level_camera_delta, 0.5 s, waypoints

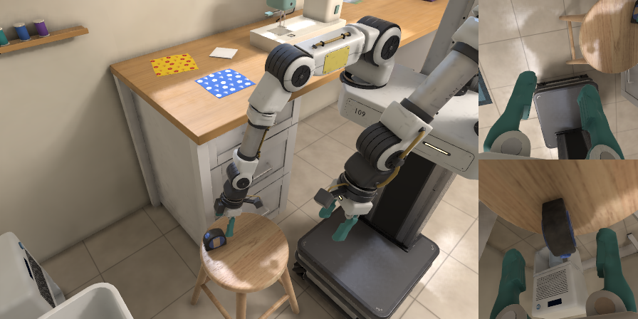R -54 783 597, -25 96 -11, 39 0 -92, 72. L 184 509 387, -25 97 -7, -26 0 96, 43. Camera 1332, -1 66 75, 100 1 0

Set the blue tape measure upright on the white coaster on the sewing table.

R468560490501495500500 L500500500
